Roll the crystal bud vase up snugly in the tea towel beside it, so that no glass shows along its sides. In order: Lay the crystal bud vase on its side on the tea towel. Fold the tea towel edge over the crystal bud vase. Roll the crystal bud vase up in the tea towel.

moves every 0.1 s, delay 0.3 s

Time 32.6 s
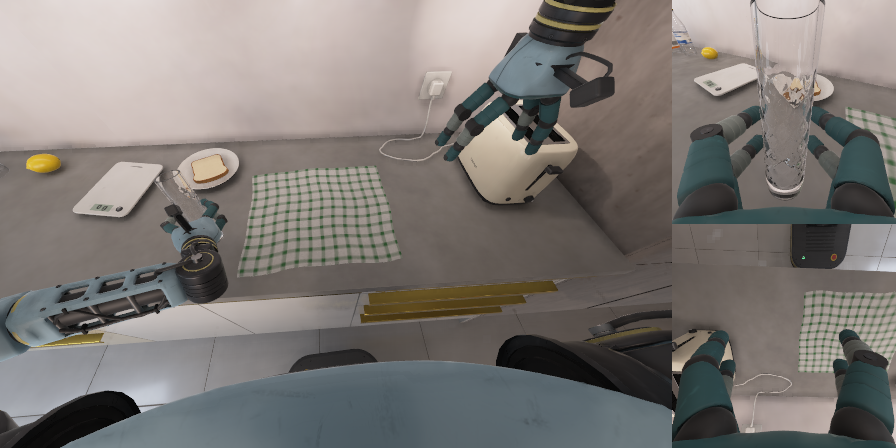C555 R559555328500600500401500488112t519434631i519566631m481566631r481434631e602500264 L418607331448535578583500556045t518532631i519471631m481471631r481532631e381572256

L531500508486490488500e526495540
L530501508487489488500e527493537
L529501508487489487500e527491534
L529501508488489487500e527491531
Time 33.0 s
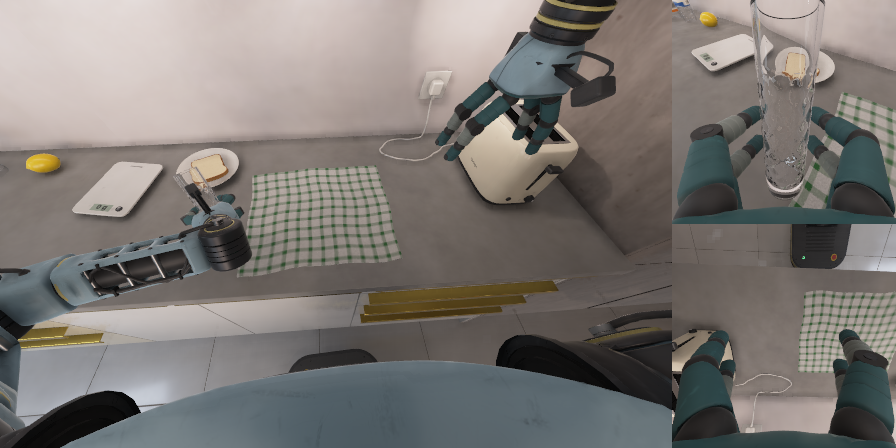C555 R559555328500600500401500488112t519434631i519566631m481566631r481434631e602500263 L428608334445554564576500565045t518532631i519471631m481471631r481532631e389572270

L529502508488488487500e526491528
L529503508489488487500e526490526
L530504508490488486500e526490523
L530504508491488486500e524490521
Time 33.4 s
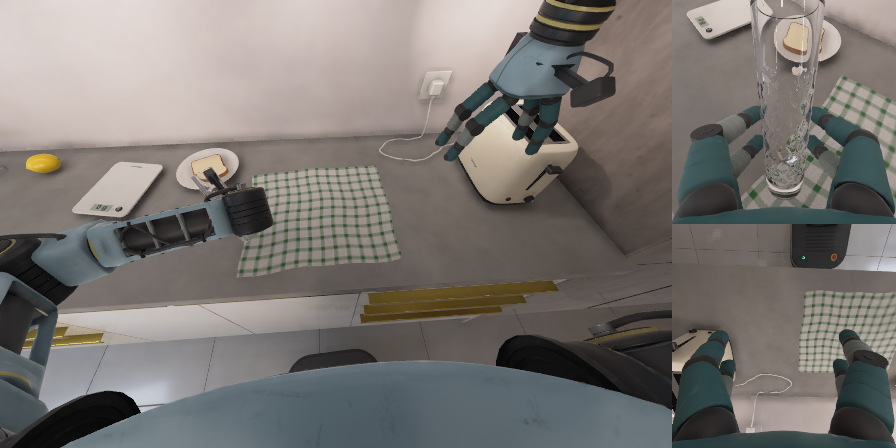C556 R559555328500600500401500488112t519434631i519566631m481566631r481434631e602500263 L437609336447570548567500574045t518532631i519471631m481471631r481532631e397570280

L529505508491488486500e524490519
L529505508492487486500e523490517
L528505508493487486500e523489515
L529505508494487486500e522490514
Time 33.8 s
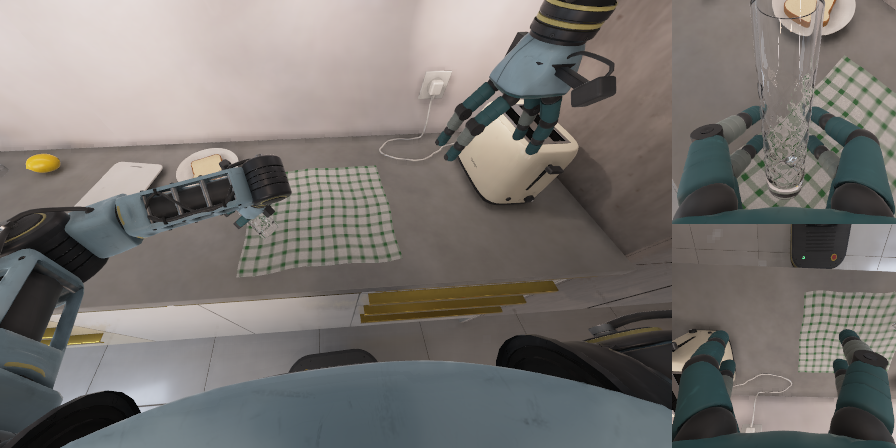C556 R559555328500600500401500488112t519434631i519566631m481566631r481434631e602500263 L446611339453582532557500582045t518532631i519471631m481471631r481532631e405567287

L528506508494487487500e522491512
L528506508495487487500
L528505509496486487500
L528506508496486487500
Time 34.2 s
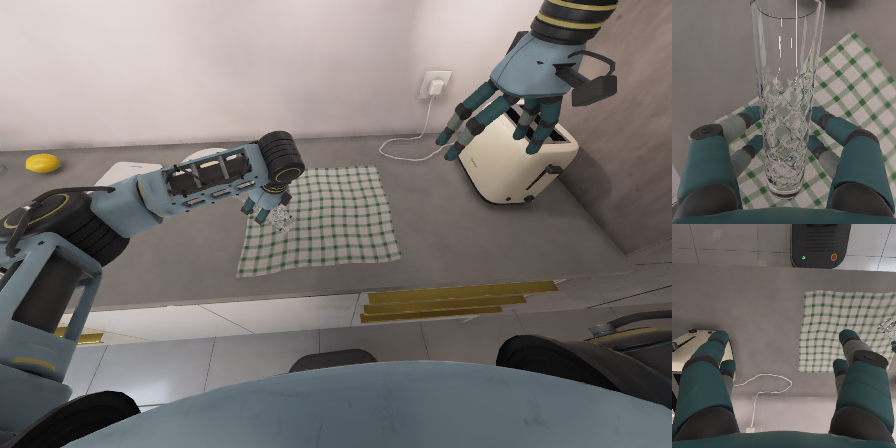C556 R559555328500600500401500488112t519434631i519566631m481566631r481434631e602500263 L456614342462590519544500590045t518532631i519471631m481471631r481532631e413564292

L527506509497486487500
L527506508498486488500
L528506507498486488500
L528506507499486488500
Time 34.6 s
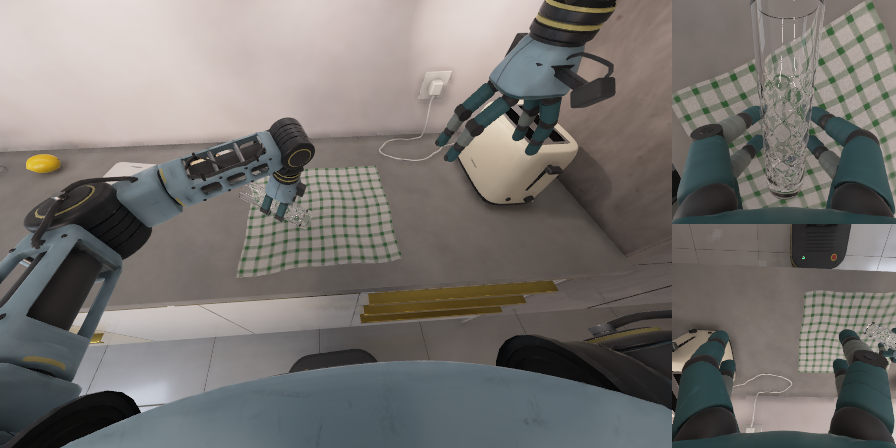C556 R559555328500600500401500488112t519434631i519566631m481566631r481434631e602500263 L465617345473596508529500596045t518532631i519471631m481471631r481532631e420565294

L528506507499485489500
L527506507500485489500
L527505507500485490500
L525504507501486491500
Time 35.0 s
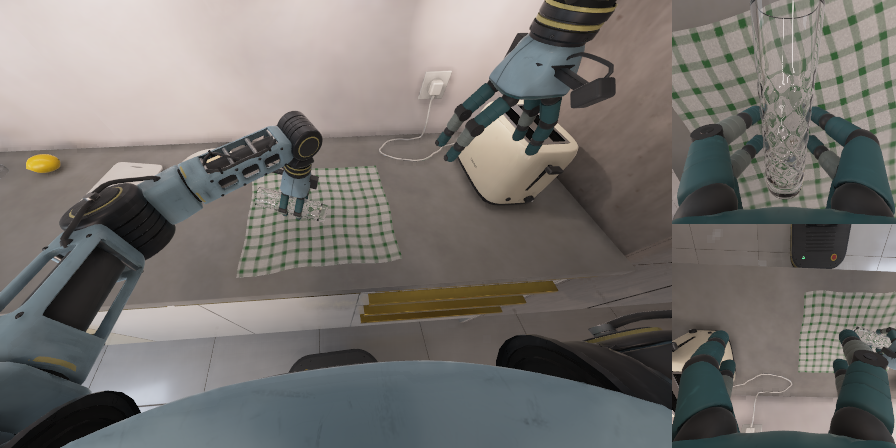C556 R559555328500600500401500488112t519434631i519566631m481566631r481434631e602500263 L474619348484599502514500599045t518532631i519471631m481471631r481532631e426567296

L523503506501488492500
L518503504501490494500
L513502502501493496500
L508500501501495497500
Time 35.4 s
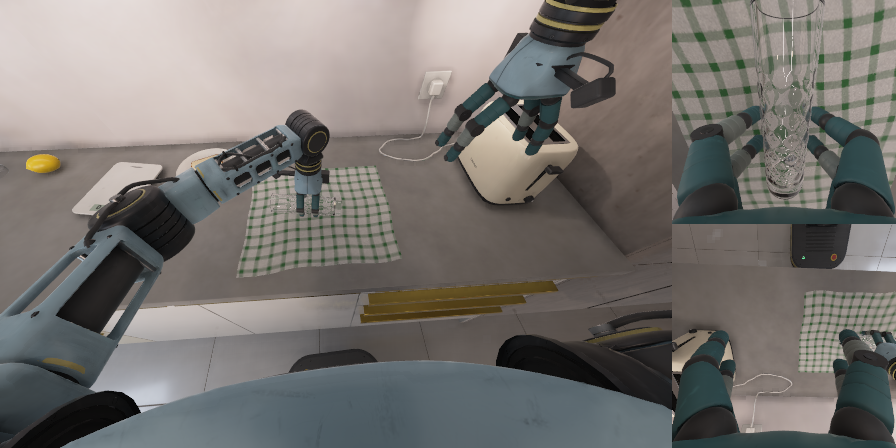C556 R559555328500600500401500488112t519434631i519566631m481566631r481434631e601500263 L483621350495600500497500600045t518532631i519471631m481471631r481532631e432569296

hold
hold
hold
hold
